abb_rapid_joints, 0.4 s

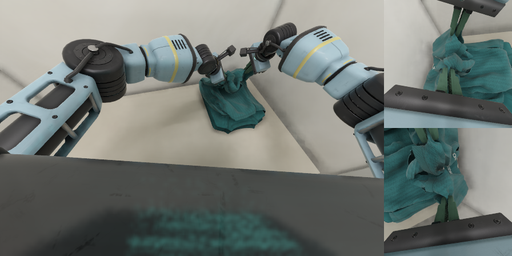R joints 101 26 -81 55 -107 62 -79, 735 -228 992, 48 11 -87, 82 30 49, 4. L joints 109 -1 -110 54 83 -27 -14, 691 -109 991, 57 -50 -65, -82 -30 -49, 5. Torso joints 469. Base. Camera 141 5 1374, 53 4 -85, 7 -100 0
T_ROB_R: MoveAbsJ [100.9,25.8,-81.2,54.7,-107.0,62.4,-79.0], vmax, fine, tool0;
T_ROB_R: g_MoveTo 3.8;
T_ROB_L: MoveAbsJ [109.2,-1.2,-110.4,54.3,82.6,-27.1,-13.6], vmax, fine, tool0;
T_ROB_L: g_MoveTo 4.9;
Set_torso [469.4];
Set_base [0.0,0.0,0.0];

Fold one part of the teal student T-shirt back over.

T_ROB_R: MoveAbsJ [102.1,23.1,-83.5,49.1,-104.9,71.9,-82.3], vmax, fine, tool0;
T_ROB_R: g_MoveTo 0.0;
T_ROB_L: MoveAbsJ [108.0,-0.1,-107.4,55.1,94.1,-33.7,-18.8], vmax, fine, tool0;
T_ROB_L: g_MoveTo 0.0;
Set_base [0.2,-0.2,0.0];
